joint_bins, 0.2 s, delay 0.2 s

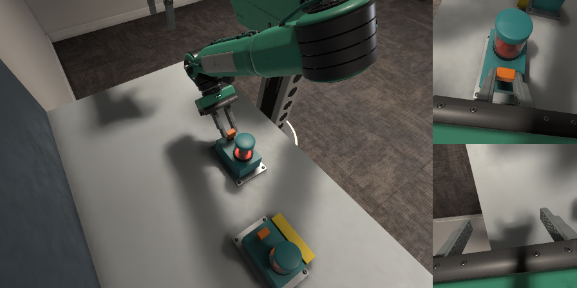R joints 97 38 -77 123 -76 101 -94, 439 -123 260, 0 0 -100, 0 100 0, 110. L joints 106 29 -127 120 83 -103 -5, 465 265 91, 4 71 -71, 100 -6 0, 27. Torso joints 643. Camera 751 578 621, -35 -46 -82, -80 60 1

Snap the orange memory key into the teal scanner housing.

128 128 128 128 128 128 128 255 128 128 128 128 127 128 128 0 128
